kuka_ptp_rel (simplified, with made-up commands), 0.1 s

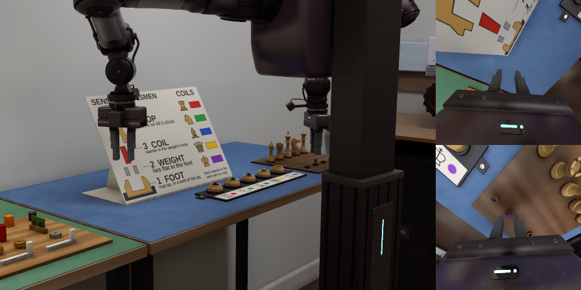R joints 87 82 -122 109 -56 -12 54, 337 -398 51, 0 0 -100, 87 -50 0, 22. L joints 98 76 -120 120 -70 -9 72, 360 326 127, 0 0 -100, -87 -50 0, 28. Torso joints 812. Base. Camera -912 1190 429, 72 -67 -18, -68 -73 0

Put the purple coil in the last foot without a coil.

R: PTP_REL {A1 -0.13, A2 -0.12, A3 -0.04, A4 -0.08, A5 0.17, A6 -0.02, A7 0.02}
